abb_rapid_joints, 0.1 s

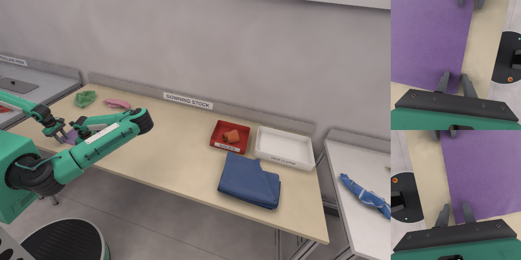R joints 104 33 -114 126 -99 56 6, 452 -50 19, 12 25 -96, 99 -3 12, 32. L joints 104 45 -115 128 -97 57 -9, 460 123 18, 11 -25 -96, -99 3 -13, 32. Torso joints 530. Base. Camera -236 -860 901, 76 18 -62, 29 -96 7
T_ROB_R: MoveAbsJ [104.3,32.6,-114.1,126.1,-98.8,55.7,6.2], vmax, fine, tool0;
T_ROB_R: g_MoveTo 31.7;
T_ROB_L: MoveAbsJ [103.8,45.0,-114.8,128.2,-96.9,57.0,-9.0], vmax, fine, tool0;
T_ROB_L: g_MoveTo 32.0;
Set_torso [530.2];
Set_base [0.0,0.0,0.0];

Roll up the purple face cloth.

T_ROB_R: MoveAbsJ [104.0,32.4,-114.2,126.1,-99.3,55.5,6.5], vmax, fine, tool0;
T_ROB_L: MoveAbsJ [103.5,44.9,-115.0,128.1,-97.3,56.8,-8.9], vmax, fine, tool0;
Set_base [0.0,0.1,0.0];
